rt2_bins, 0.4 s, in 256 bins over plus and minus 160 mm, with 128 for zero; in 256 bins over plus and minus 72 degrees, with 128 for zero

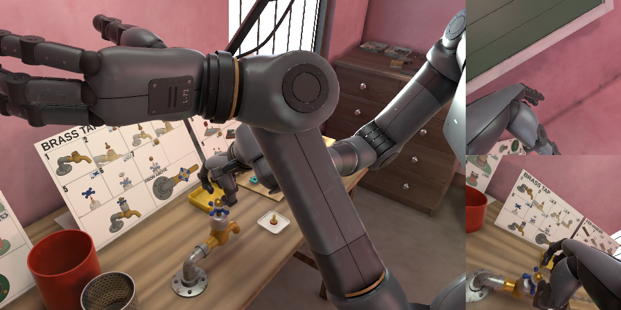R 547 -80 189, 1 1 -100, 71 -70 0, 15, tips 17 24 107, 26 68 109, 6 44 75, -13 40 67. L 621 245 625, 93 -33 17, -33 -94 -2, 96, tips 17 13 122, 29 -106 123, 6 -107 125, -18 -107 121. Base. Camera 408 544 721, 14 -82 -55, -98 -17 0

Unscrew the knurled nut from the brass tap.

0 129 127 115 128 128 128 233 128 132 128 128 124 128 128 128 128 128 128 128 128 128 128 128 128 128 0 128 128 128 128 128 128 128 128 128 128 128 128 128 128 128
